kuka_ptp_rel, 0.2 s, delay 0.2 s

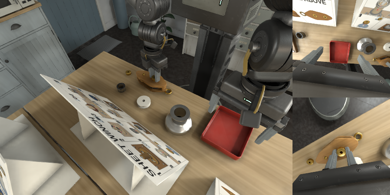R joints 102 -3 -107 99 -70 9 18, 450 17 61, 0 0 -100, 10 99 0, 27. L joints 121 44 -116 98 -84 21 140, 525 372 192, 0 0 -100, 0 -100 0, 110. Torso joints 723. Base. Camera 795 387 546, -39 -50 -78, -73 68 -8

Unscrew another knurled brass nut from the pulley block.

R: PTP_REL {A1 1.20, A2 -0.44, A3 -1.69, A4 0.20, A5 1.96, A6 0.88, A7 -17.16}
R: GRIP(0.0)
